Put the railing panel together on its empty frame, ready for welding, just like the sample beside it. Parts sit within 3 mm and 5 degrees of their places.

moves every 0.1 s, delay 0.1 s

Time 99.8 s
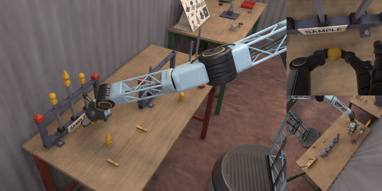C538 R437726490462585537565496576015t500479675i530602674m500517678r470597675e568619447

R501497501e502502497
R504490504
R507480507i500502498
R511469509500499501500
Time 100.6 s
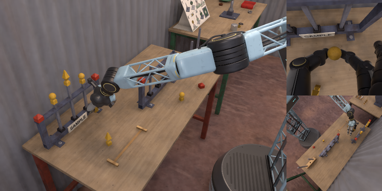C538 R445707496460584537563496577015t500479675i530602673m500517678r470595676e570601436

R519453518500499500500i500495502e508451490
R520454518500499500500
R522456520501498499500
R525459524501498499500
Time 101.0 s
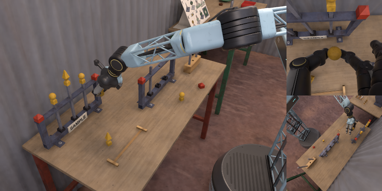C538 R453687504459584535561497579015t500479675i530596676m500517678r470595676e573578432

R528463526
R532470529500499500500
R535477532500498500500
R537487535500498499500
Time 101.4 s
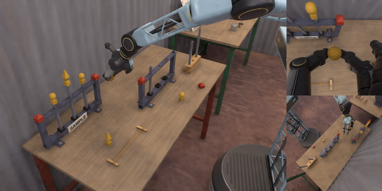C538 R466673515458584534559496581015t500479675i530595676m500517678r470595676e577555436

R537494535
R532499529500499499500e501464538
R526500523e501471536
R524502521500499500500e501472541
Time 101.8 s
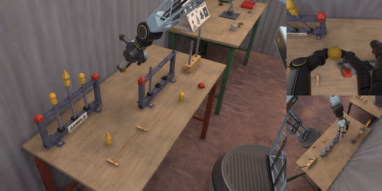C538 R481671528457584533556496583015t500479675i530595676m500517678r470595676e578534453

R522502519e501471549
R520501518500500499500
R517500516e504478552
R517502514499499499500e505481553
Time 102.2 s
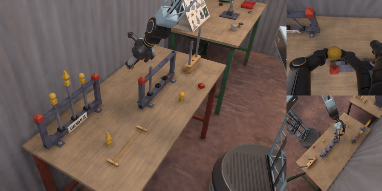C538 R490671536457584534556495583015t500479675i530595676m500517678r470595676e578521473

R517501516499499500500e506485544
R522502518e507487543
R527502523500499500500e508487544
R528502525e509489542
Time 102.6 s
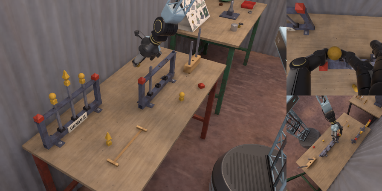C538 R498672542457584533555496584015t500479675i530595676m500517678r470595676e581514493

R525502523e509491539
R520502517e508494531
R515501512e506496522
R509501508e504498512
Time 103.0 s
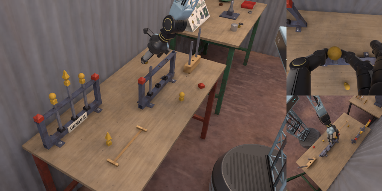C538 R508673551456584533554496584015t500479675i530595676m500517678r470595676e584510510

Re502500505
hold
hold
R501499500
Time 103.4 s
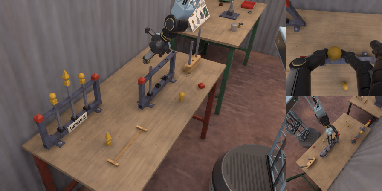C538 R509673552456584532554496584015t500479675i530595676m500517678r470595676e586510513

hold
R500500500500499500500
hold
hold
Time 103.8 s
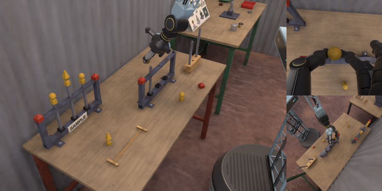C538 R509673552456584532553496584015t500479675i530595676m500517678r470595676e586510513

R502499499
R503500498
R504501498
R505501497
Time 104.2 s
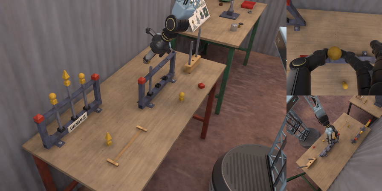C538 R510674552456584532553496584015t500479675i530595676m500517678r470595676e586510514

R505500497
R505500497
R504501497
R504502497
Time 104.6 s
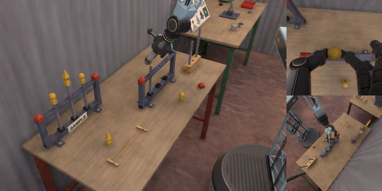C538 R512674550456584532553496585015t500479675i530595676m500517678r470595676e586509514

R504502497499500500500
R504502497
R503503498
R502504498
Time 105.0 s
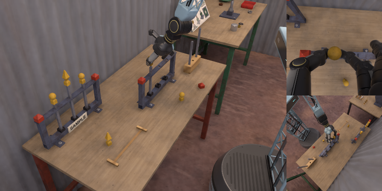C538 R513675549456584531553497585015t500479675i530595676m500517678r470595676e586509515

R502505499
R501505500
R501505501e496504500
R500505500
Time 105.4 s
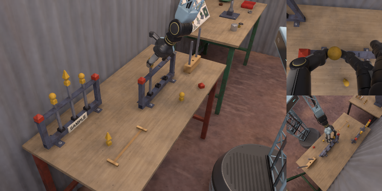C538 R514677549456584531553496585015t500479675i530595676m500517678r470595676e585511516

R500504500
R500504500
R500505500
R500505500
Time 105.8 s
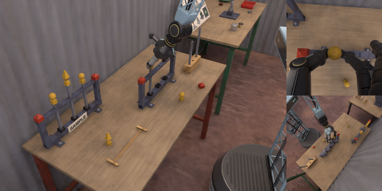C538 R514680549456584531553497585015t500479675i530595676m500517678r470595676e584512517

R500505500
R500505500
R500504500
hold
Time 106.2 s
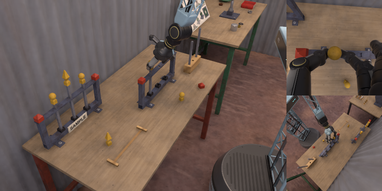C538 R514681549456584531553497585015t500479675i530595676m500517677r470595676e583514518

hold
Rt500507498m500489496
R500502500t500499500m500499500
Rm500501500
Rt500499500
hold
Rt500499500m500501500
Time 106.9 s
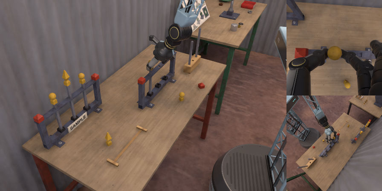C538 R514682549456584531553497585019t500477675i530595676m500519678r470595676e583514518

Rt500495500i500502499m500505500r500502499
Rt500490500i500514492m500511500r500515492
Ri500517491m500509500r500520489
Rt500496500i500516490m500505500r500520488
R500498500i500514490r500515489
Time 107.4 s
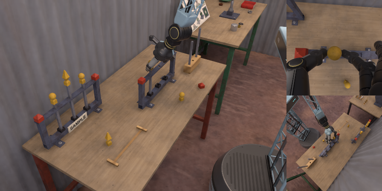C538 R514682549456584531553497585035t500470676i530607670m500528678r470607670e582514518

R500489500i500512491r500510492
R501477501
R506467506i500505496r500505496
R513463513501500501500t500501500m500498500
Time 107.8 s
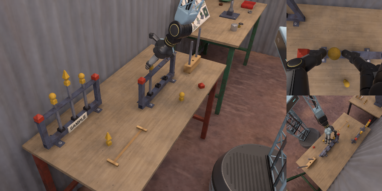C538 R514677549456584531553497585037t500469676i530623659m500529678r470622660e585511516

R523469524501500502500t500500501m500499500
R532478533501500502500t500504499i500499501m500494498r500500499
R535487537502501502500t500501500i500501499m500499500r500502498e526486532
R535493536502501503500t500501500e522491532
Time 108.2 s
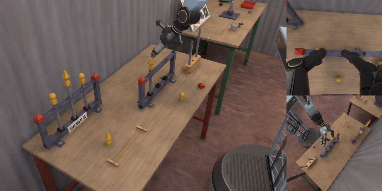C538 R523664558454583533553496584034t500469676i530624657m500527678r470622659e598500523

R535497536502500503500t500506499i500497502m500493499r500502498e522495537
R536498538502500504500t500502500i500500499m500499500r500504497e523497540
R538499540502500504500t500504499i500499501m500494499r500502498e524499540
R539500539503500504500t500499501i500502498m500503501r500504496e525501539
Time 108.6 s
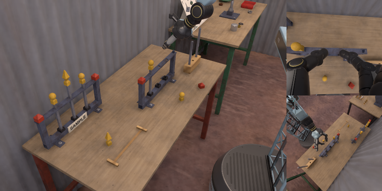C538 R538662574450579535554496584026t500473675i530622659m500522677r470621660e608497538

R539501539503501504500r500502498
R539501540502501504500i500501499
R539501540502500504500
R539502540503500504500
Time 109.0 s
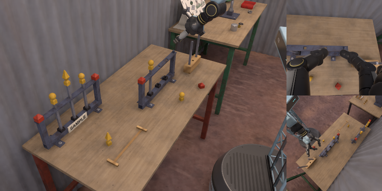C538 R555661591446575539555496583029t500472676i530624657m500525678r470624657e619497554

R539503539503501504500
R539504539503501504500
R539504539503500504500
R539505540503500504500
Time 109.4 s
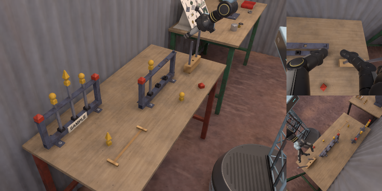C538 R571662609442570542556496583030t500472676i530625656m500525678r470624657e631500569

R539506539502501504500
R539507539502501504500
R538507538502500503500e529514526
R536508536502500503500
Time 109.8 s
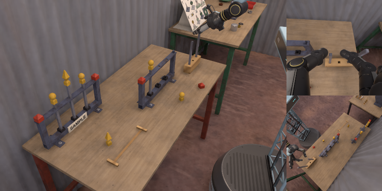C538 R588665626439565545556496583030t500472676i530625656m500525678r470624657e645505582

R531508532
R526506527501500501500
R519504520501500501500
R514503514
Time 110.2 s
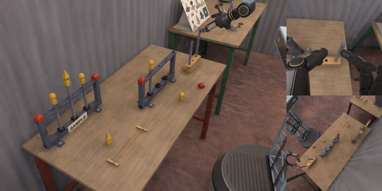C538 R601668640436562546556496583030t500472676i530625656m500525678r470624657e656511591

R508502508
R503501503
hold
hold
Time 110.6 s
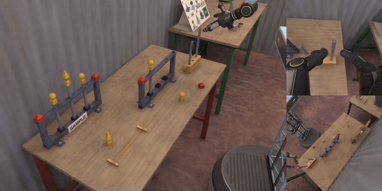C538 R605669644436561546556496583030t500472676i530625656m500525678r470624657e660512593

R493502505500501500500
R485504510
R480508513500501499500
R481510512t500503500m500499500
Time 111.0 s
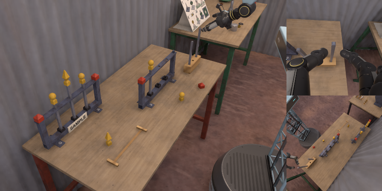C538 R602670646436561547557496582030t500472676i530625656m500525678r470624657e658514594

R486510509500501500500t500503499i500499501m500497499
R492510506t500508498i500497503m500489497r500495504
R496506502t500501500i500501500m500500501r500501500
Rt500505499i500498502m500495499r500498502
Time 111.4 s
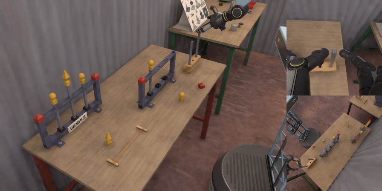C538 R596674650437562547558496581023t500475675i530624657m500521677r470624658e654518596

Rt500498501i500501499m500504502r500503498
Rt500500501m500500501
Rt500503501m500497501
Rt500505500
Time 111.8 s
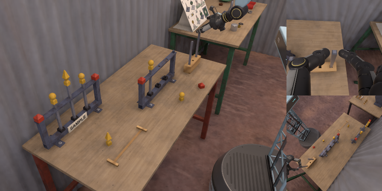C538 R595675650437562548558496581021t500477676i530624657m500521678r470625657e653519597

Rt500506500m500495500
Rt500506500m500495500
Rt500505500m500495500
Rt500501500m500499500
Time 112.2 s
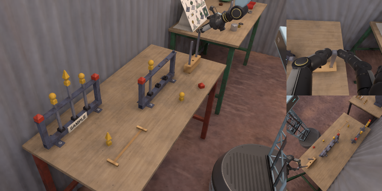C538 R595675650437562548558496581010t500483676i530624657m500516679r470625657e653519597

Rt500507497i500497502m500489495r500498502
Rt500513494i500493506m500478490r500494505
Rt500519491i500492506m500471485r500492507
Ri500492506r500492506
Ri500492506r500492506
Ri500492505r500492506
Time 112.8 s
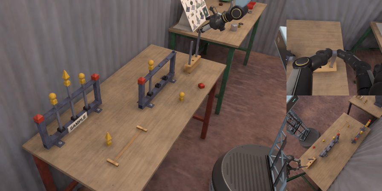C538 R595675650437562548558496581006t500484675i530616663m500513678r470618663e653519597

R500497500i500492505r500492505
R500494500i500492505r500492505
R500487500i500492504r500493504
R501481500i500492504r500492504
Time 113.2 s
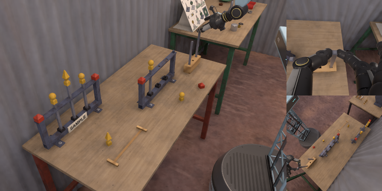C538 R595674651437562548558496581006t500485675i530607670m500513678r470607670e653518596

R501475499i500493504
R500473499r500494503
R500475499i500496503r500494503
R500480500
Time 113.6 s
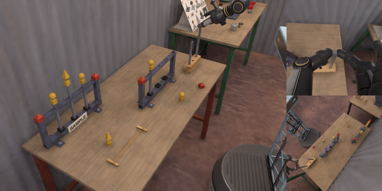C538 R596665651437562548558496581006t500485675i530598674m500513678r470599674e656510590

R500489500
R500496500
hold
hold
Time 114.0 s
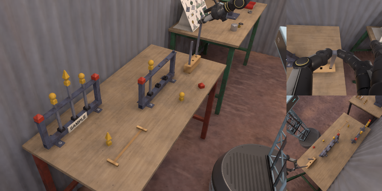C538 R596659651437562548558496581006t500485675i530596676m500513678r470595676e658506587

R500489499
R499477498
R496464494
R493457490e504470466
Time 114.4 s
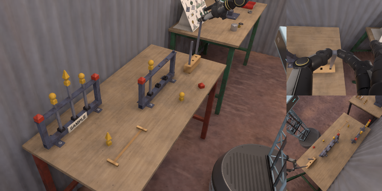C538 R595655651437562548558496581006t500485675i530596676m500513678r470595676e659503584

R490452488e505468460
R488451486500499500500
R486452483
R481456478
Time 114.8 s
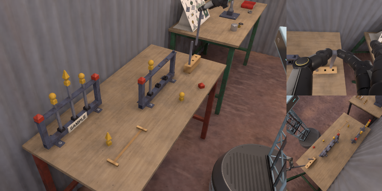C538 R591635646437562548558496581006t500485675i530596676m500513678r470595676e662489568

R475464472
R470472466500499500500
R467480463
R466487461
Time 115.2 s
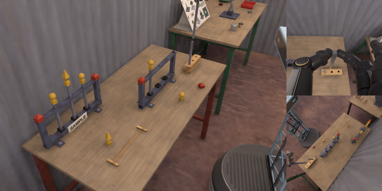C538 R581620634437562547557496582006t500485675i530596676m500513678r470595676e661479550

R465492461
R465496460500499500500
R466499461
R466500461
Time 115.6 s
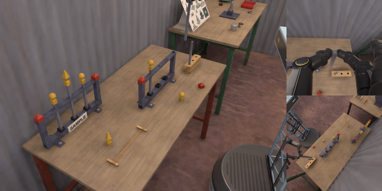C538 R566616617437562547557496582006t500485675i530596676m500513678r470595676e655476539

R466501461500499500500e487500490
R466501460e490501496
R467503461e486502494
R466504461
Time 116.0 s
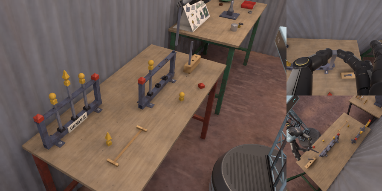C538 R552616600437562547556495583006t500485675i530596676m500513678r470595676e648476534

R465505460
R466506461500499500500
R469508463
R471510466
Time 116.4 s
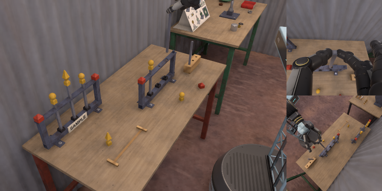C538 R537619583437562546556495583006t500485675i530596676m500513678r470595676e638478529

R475511471
R481513477
R488512486
R495512494
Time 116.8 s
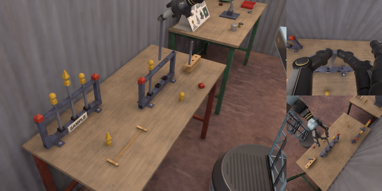C538 R526624571437562546555495583006t500485675i530596676m500513678r470595676e628481526

R500508499
R501503500
hold
hold
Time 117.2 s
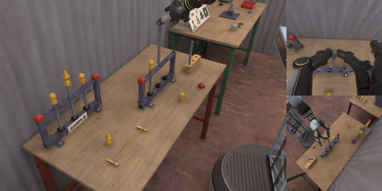C538 R525628569436562546555495583006t500485675i530596676m500513678r470595676e624483528

hold
hold
R501499500
R502501500
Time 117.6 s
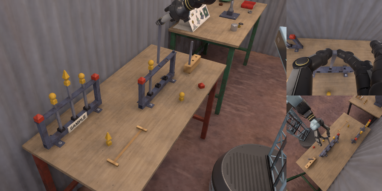C538 R525628569436562546555495583006t500485675i530596676m500513678r470595676e624483528

R503503500
R503504500499501500500
R502503499
R501503499
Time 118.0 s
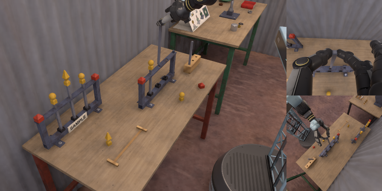C538 R526629569437562546556495583006t500485675i530596676m500513678r470595676e623484528

R501504500
R501505500
R501504500
R500504500
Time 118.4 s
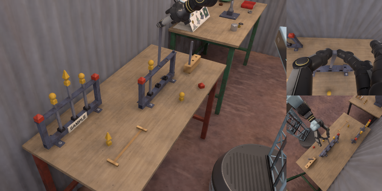C538 R526631569437562546556496583006t500485675i530596676m500513678r470595676e622485529

R500504500
R500504500
R501503500
hold
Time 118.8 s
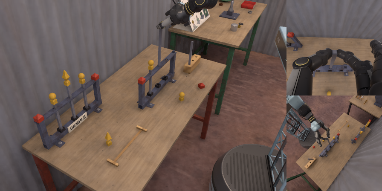C538 R526633569437562546556496583006t500485675i530596676m500513678r470595676e620486530

hold
hold
R500509499
R500518500500500499500
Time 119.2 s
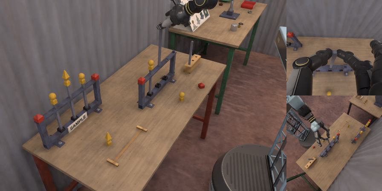C538 R526634569437562546556496583006t500485675i530596676m500513678r470595676e620486531

R500524500
R500524500
R501524500
R500525500
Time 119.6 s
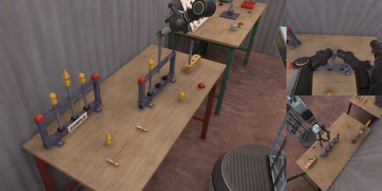C538 R526645569437563546556495583006t500485675i530596676m500513678r470595676e613492535

R500526499
R500525499
R501524499
R501525499
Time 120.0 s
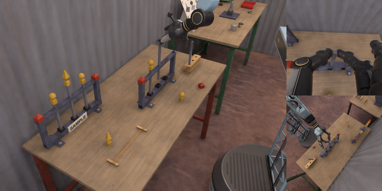C538 R526656569437563546556495583006t500485675i530596676m500513678r470595676e605500541

R500525500
R500525500
R501524500
R501523500
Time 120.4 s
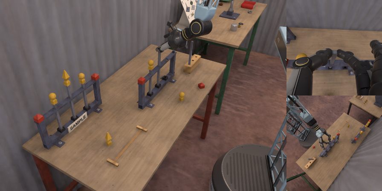C538 R526667569437563546556495583006t500484675i530596676m500513678r470595676e597510545

R501519500
R501513500
R501506500
hold
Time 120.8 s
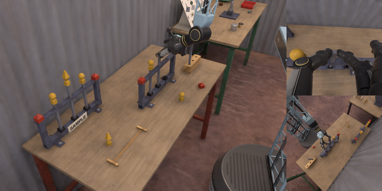C538 R526674568437563546556496583005t500484675i530596676m500513677r470595676e592517549

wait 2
Rt500509496m500486494
Rt500501500m500499500
Rt500499500m500501500
hold
Rt500500499m500500499
Rt500499500m500501500
Rt500496500i500502499m500505500r500502499
Rt500491500i500515492m500509500r500515492
